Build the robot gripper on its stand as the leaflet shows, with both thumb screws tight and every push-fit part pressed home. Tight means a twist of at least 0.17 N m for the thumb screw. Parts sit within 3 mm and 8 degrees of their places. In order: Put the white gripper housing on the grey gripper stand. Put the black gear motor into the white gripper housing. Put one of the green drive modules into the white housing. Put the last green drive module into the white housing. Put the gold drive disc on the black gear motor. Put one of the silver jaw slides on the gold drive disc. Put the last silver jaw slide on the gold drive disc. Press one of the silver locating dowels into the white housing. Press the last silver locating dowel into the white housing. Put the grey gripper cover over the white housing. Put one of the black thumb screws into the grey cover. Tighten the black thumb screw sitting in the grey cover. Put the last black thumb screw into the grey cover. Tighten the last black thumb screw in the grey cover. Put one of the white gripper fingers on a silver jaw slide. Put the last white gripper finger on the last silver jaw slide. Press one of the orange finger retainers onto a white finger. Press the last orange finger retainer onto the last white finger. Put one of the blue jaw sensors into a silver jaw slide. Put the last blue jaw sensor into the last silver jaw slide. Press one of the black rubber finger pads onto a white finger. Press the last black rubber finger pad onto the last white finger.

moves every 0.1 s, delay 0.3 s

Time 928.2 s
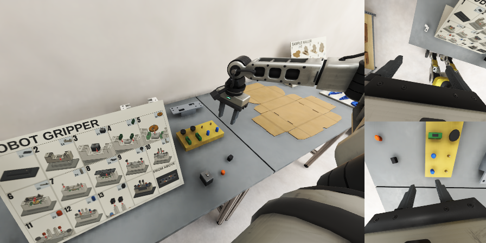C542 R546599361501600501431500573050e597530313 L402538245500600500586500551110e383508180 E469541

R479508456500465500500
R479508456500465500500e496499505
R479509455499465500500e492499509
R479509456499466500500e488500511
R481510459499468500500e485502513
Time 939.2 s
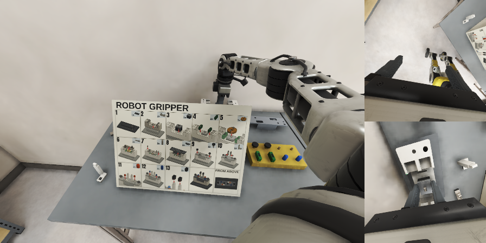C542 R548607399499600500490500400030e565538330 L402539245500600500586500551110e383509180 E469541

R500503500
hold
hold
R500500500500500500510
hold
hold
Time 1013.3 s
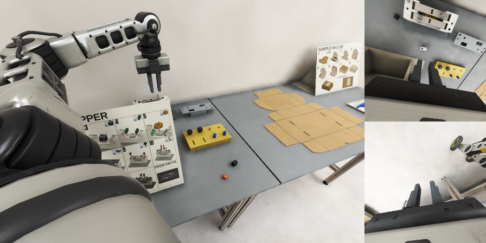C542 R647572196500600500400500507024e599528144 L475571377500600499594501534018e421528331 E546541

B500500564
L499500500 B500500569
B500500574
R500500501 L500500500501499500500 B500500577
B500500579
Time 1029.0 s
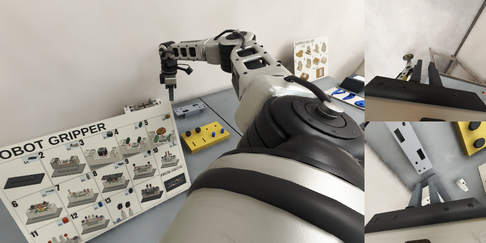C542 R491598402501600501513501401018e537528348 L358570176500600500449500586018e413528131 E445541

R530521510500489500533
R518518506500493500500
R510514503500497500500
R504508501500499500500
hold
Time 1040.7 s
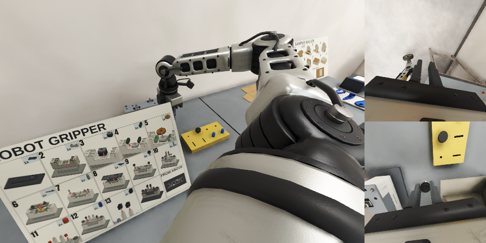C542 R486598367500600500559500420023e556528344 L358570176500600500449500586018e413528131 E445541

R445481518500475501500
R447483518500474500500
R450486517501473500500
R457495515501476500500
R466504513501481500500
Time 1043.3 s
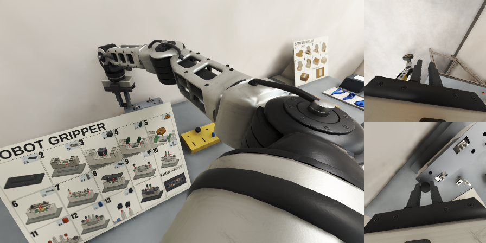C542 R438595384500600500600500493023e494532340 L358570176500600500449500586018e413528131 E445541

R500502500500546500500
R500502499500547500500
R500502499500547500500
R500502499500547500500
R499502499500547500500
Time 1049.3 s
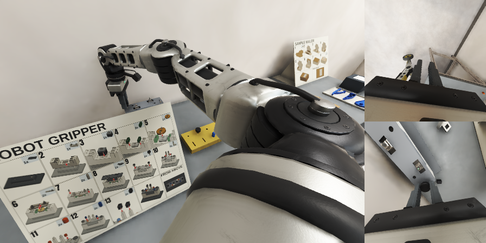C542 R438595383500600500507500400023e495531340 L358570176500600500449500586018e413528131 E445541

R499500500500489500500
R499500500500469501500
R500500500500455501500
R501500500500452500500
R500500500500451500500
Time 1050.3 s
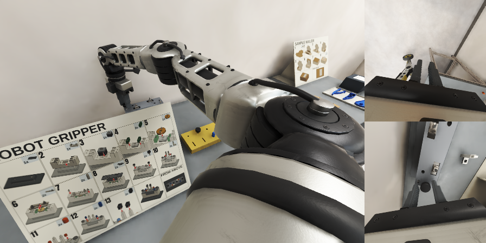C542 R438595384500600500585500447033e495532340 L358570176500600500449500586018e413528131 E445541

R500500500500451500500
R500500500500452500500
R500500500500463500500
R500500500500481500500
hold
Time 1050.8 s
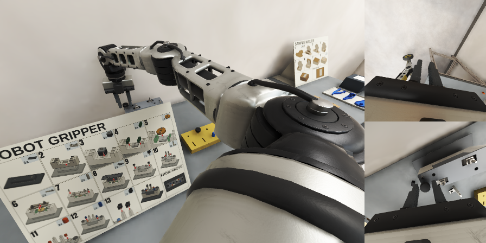C542 R438595384500600500593500536033e494533340 L358570176500600500449500586018e413528131 E445541

hold
R500500500500501500467
hold
hold
hold
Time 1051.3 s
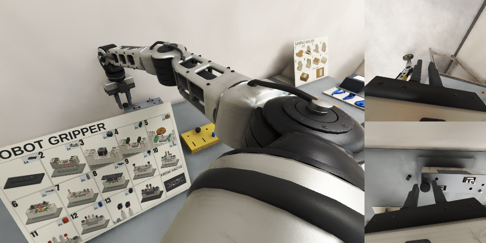C542 R438595384500600499576500565033e494533340 L358570176500600500449500586018e413528131 E445541

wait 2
R500500500500520500500
R500500500500541500500
R500500500500548500500
R500500500500548500500
R500500500500549500500
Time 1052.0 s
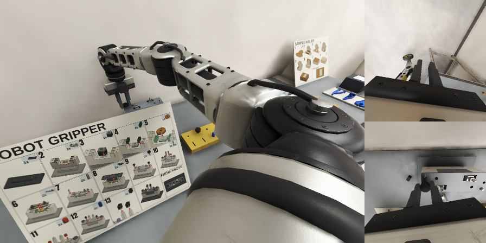C542 R438595384500600499583500556023e494533340 L358570176500600500449500586018e413528131 E445541

R500500500500549500500
R500500500500549500500e499496499 Le501500500
R500500500500549500500
R500500500500548500500
R500500500500548500500
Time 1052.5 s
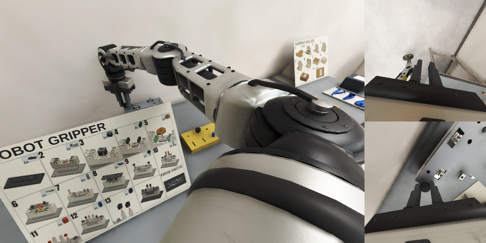C542 R438595384500600500595500468023e495533340 L358570176500600500449500586018e413528131 E445541

R500500500500549500500
R500500500500546500500
R500500500500528500500
R500500500500510500500
hold
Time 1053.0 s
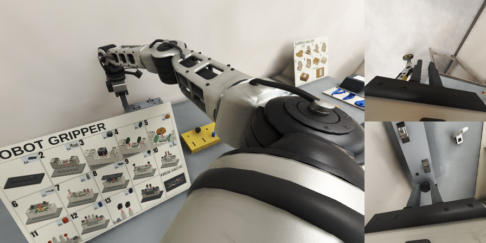C542 R438595384500600500533500405023e495531340 L358570176500600500449500586018e413528131 E445541

hold
R500500500499500500510
hold
R500500500
hold
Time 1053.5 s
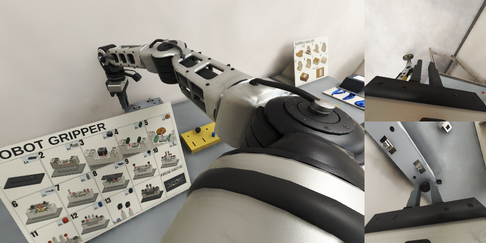C542 R438595384500600500508500400023e495531340 L358570176500600500449500586018e413528131 E445541

R500500500500496500500
R500500500501479500500
R500500500501462500500
R500500500500453500500
R500500500500451500500
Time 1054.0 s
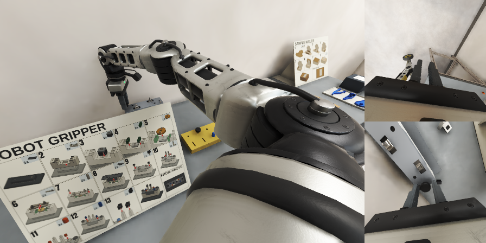C542 R438595384500600499510499401033e494532340 L358570176500600500449500586018e413528131 E445541

R500500500500451500500
R501500500500451500500
R500500500500451500500
R500500500500451500500
R500500500500451500500
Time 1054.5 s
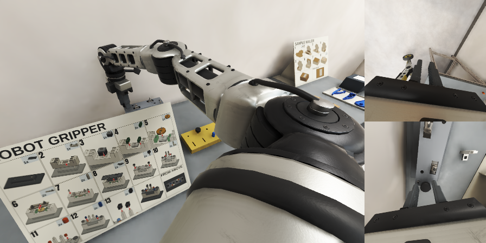C542 R438595384500600500580500440033e495532340 L358570176500600500449500586018e413528131 E445541

R500500500500452500500
R500500500500452500500
R500500500500454500500
R500500500500471500500
hold
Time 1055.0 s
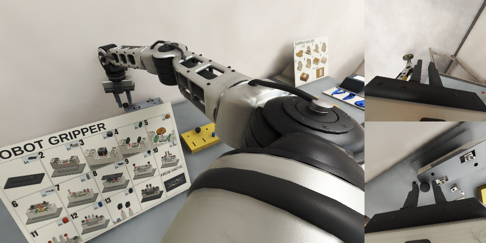C542 R438595384500600500596501527033e495533340 L358570176500600500449500586018e413528131 E445541

hold
R500500500501500500467
hold
hold
hold
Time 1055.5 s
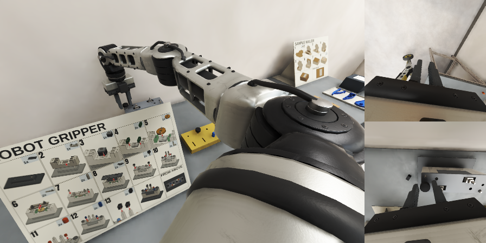C542 R438595384500600499575501566033e495533340 L358570176500600500449500586018e413528131 E445541

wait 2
R500500500500521500500
R500500500500541500500
R500500500500548500500
R500500500499548500500
R500500501499549500500
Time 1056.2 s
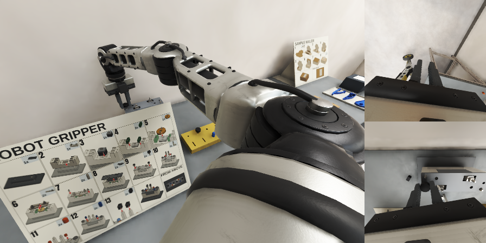C542 R438595383500600500583500556023e495533340 L358570176500600500449500586018e413528131 E445541

R500500501500549500500e499496500
R501500500500549500500
R501500500500549500500
R501500500500548500500
R501500500500548500500
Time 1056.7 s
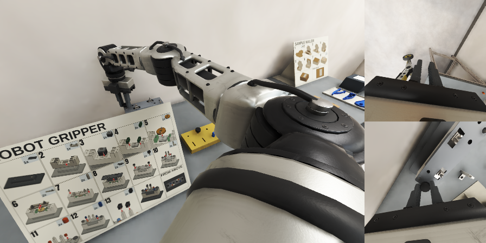C542 R438595384500600500595500469023e494532340 L358570176500600500449500586018e413528131 E445541

R500500500500549499500
R500500500500546499500
R501500500500528500500
R501500500500510500500
hold
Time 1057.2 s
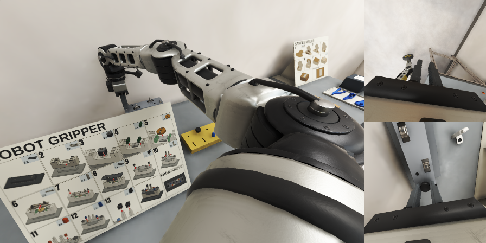C542 R438595384500600500533500406023e494532340 L358570176500600500449500586018e413528131 E445541

hold
R501500500500500500510
hold
hold
hold
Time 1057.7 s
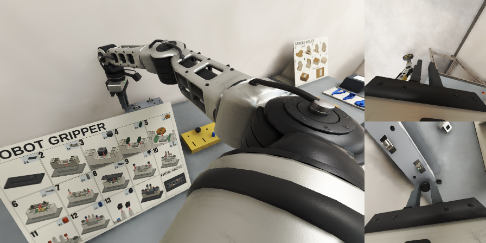C542 R438595384500600500509500400023e495532340 L358570176500600500449500586018e413528131 E445541

R499500500500496500500
R499500500500479500500
R500500500500462500500
R500500500500454500500
R500500500500452500500
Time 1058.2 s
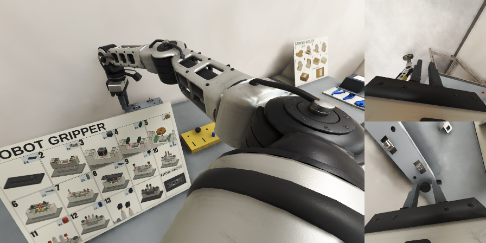C542 R438595384500600500511500401033e495532340 L358570176500600500449500586018e413528131 E445541

R500500500500451500500
R500500500500451500500
R500500500500451500500
R500500500500452500500
R500500500500452500500
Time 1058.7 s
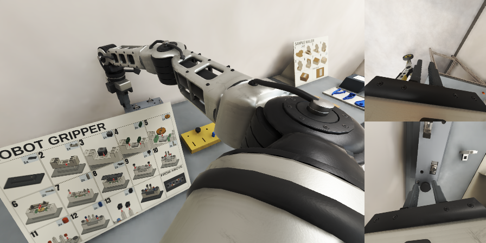C542 R438595384500600500580500440033e495532340 L358570176500600500449500586018e413528131 E445541

R500500500500451500500
R500500500500451500500
R500500500500455500500
R500500500500472500500
hold
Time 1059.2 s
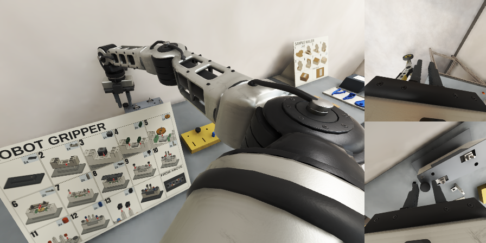C542 R438595384500600500596500527033e495533340 L358570176500600500449500586018e413528131 E445541

hold
R500500500500500500466
hold
hold
hold
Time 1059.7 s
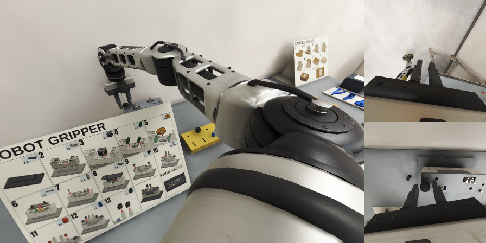C542 R438595384500600500576500565033e495533340 L358570176500600500449500586018e413528131 E445541

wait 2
R500500500500521500500
R500500500500541500500
R500500500500548500500
R500500500500548500500
R500500500500549500500e500496500
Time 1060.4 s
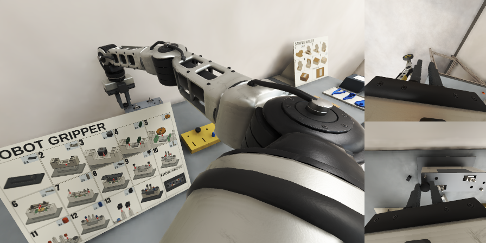C542 R438595384500600500583500556023e495533340 L358570176500600500449500586018e413528131 E445541

R500500500500549500500
R500500500500549500500
R500500500500549500500
R500500500500548500500
R500500500500548500500
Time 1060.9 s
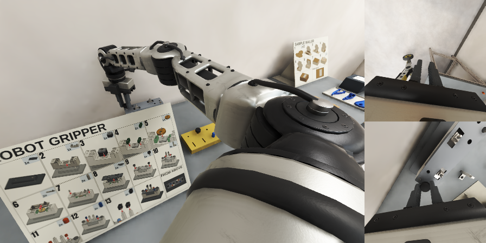C542 R438596384500600500595500468023e495533340 L358571176500600500449500586018e413528131 E445541

R500500500500549500500
R500500500500546500500
R500500500500528500500
R500500500500510500500
hold
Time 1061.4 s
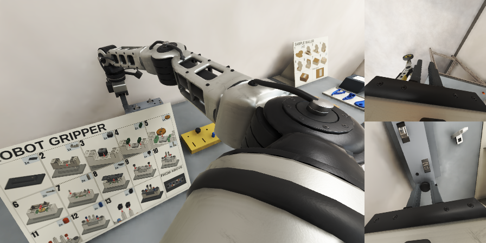C542 R438596384500600500533500406023e495532340 L358571176500600500449500586018e413528131 E445541

hold
R500500500500500500510
hold
hold
hold
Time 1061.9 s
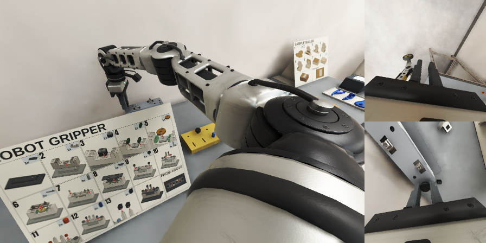C542 R438596384500600500508500400023e495532340 L358571176500600500449500586018e413528131 E445541

R500500500500496500500
R500500500500479500500
R501500500500461500500
R501500500500453500500
R500500500500452500500
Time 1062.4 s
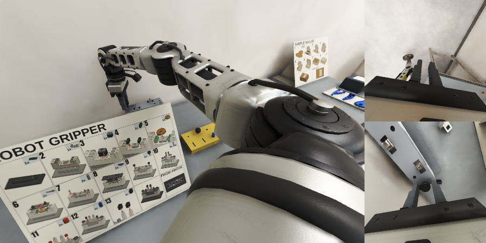C542 R438596384500600500510500400033e495532340 L358571176500600500449500586018e413528131 E445541

R500500500500452500500
R500500500500451500500
R500500500500451500500
R500500500500451500500
R499500500500451500500
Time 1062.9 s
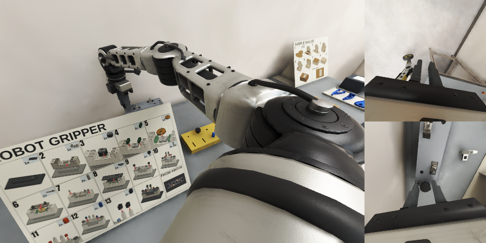C542 R438596384500600500585500447033e495533340 L358571176500600500449500586018e413528131 E445541

R500500500500452500500
R500499500500452500500
R500499500500455500500
R500500500500471500500
hold
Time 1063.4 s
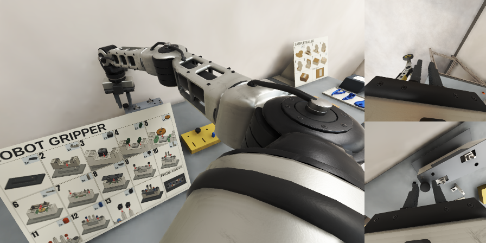C542 R438596384500600500596500527033e495533340 L358571176500600500449500586018e413528131 E445541

hold
R500500500500500500467
hold
hold
hold
